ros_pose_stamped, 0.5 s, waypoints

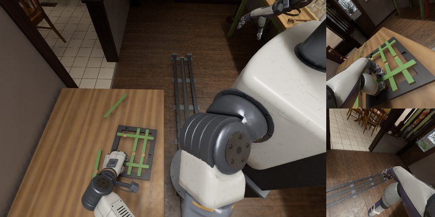R 337 -465 279, 0 0 -100, 100 0 0, 96, tips 15 -12 123, 21 106 124, 4 106 125, -13 107 122, -28 104 102. L 264 392 30, 4 -6 -100, -72 69 -7, 8, tips 16 -36 123, 24 -59 125, 6 -61 124, -10 -43 56, -22 -42 51. Base. Camera 64 361 733, 38 -35 -86, -64 -76 3
right_pose: {position: {x: 0.3369, y: -0.4649, z: 0.2791}, orientation: {x: 0.707, y: 0.707, z: 0.000, w: 0.000}}
right_gripper: {position: 0.0960}
right_thumb: {thumb_x: 0.0150, thumb_y: -0.0120, thumb_z: 0.1231}
right_index: {index_x: 0.0211, index_y: 0.1056, index_z: 0.1242}
right_middle: {middle_x: 0.0040, middle_y: 0.1062, middle_z: 0.1253}
right_ring: {ring_x: -0.0125, ring_y: 0.1067, ring_z: 0.1216}
right_little: {little_x: -0.0281, little_y: 0.1044, little_z: 0.1022}
left_pose: {position: {x: 0.2637, y: 0.3916, z: 0.0304}, orientation: {x: -0.395, y: 0.918, z: -0.035, w: 0.006}}
left_gripper: {position: 0.0084}
left_thumb: {thumb_x: 0.0156, thumb_y: -0.0364, thumb_z: 0.1233}
left_index: {index_x: 0.0241, index_y: -0.0591, index_z: 0.1251}
left_middle: {middle_x: 0.0058, middle_y: -0.0607, middle_z: 0.1241}
left_ring: {ring_x: -0.0105, ring_y: -0.0431, ring_z: 0.0559}
left_little: {little_x: -0.0221, little_y: -0.0424, little_z: 0.0506}
base: {forward: 0.0000, left: 0.0000, turn_left: 0.000}

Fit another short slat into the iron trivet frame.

right_pose: {position: {x: 0.3368, y: -0.4644, z: 0.2794}, orientation: {x: 0.707, y: 0.707, z: 0.000, w: 0.000}}
left_pose: {position: {x: 0.2623, y: 0.3921, z: 0.0268}, orientation: {x: -0.392, y: 0.919, z: -0.036, w: 0.003}}
left_gripper: {position: 0.0000}
left_thumb: {thumb_x: 0.0176, thumb_y: -0.0516, thumb_z: 0.1173}
left_index: {index_x: 0.0221, index_y: -0.0502, index_z: 0.1212}
left_middle: {middle_x: 0.0057, middle_y: -0.0547, middle_z: 0.1211}
left_ring: {ring_x: -0.0098, ring_y: -0.0425, ring_z: 0.0555}
left_little: {little_x: -0.0217, little_y: -0.0424, little_z: 0.0504}
base: {forward: -0.0006, left: 0.0005, turn_left: 0.000}
